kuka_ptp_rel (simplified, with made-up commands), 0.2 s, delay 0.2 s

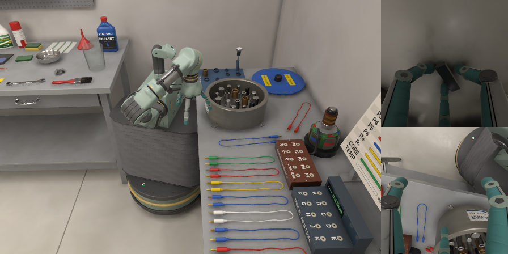R joints 166 50 -118 98 -111 161 66, 289 -319 985, 0 0 -100, 0 100 0, 142, tips 0 -82 147, 71 41 147, -71 41 147. L joints 5 35 -70 44 -131 23 2, 161 400 15, 0 0 -100, 98 -21 0, 43, tips 0 30 147, 25 -15 147, -25 -15 147. Torso joints 6. Base. Camera 576 -1293 1707, -23 75 -63, 96 27 -2

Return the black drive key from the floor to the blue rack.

L: PTP_REL {A1 0.16, A2 -0.35, A3 -0.18, A4 -0.87, A5 1.28, A6 -0.36, A7 -1.09}
L: GRIP(0.0)
L: SET_thumb({thumb_x 0.0, thumb_y -14.0, thumb_z -6.5})
L: SET_index({index_x -15.7, index_y 8.7, index_z -10.2})
L: SET_middle({middle_x 15.3, middle_y 9.4, middle_z -10.1})
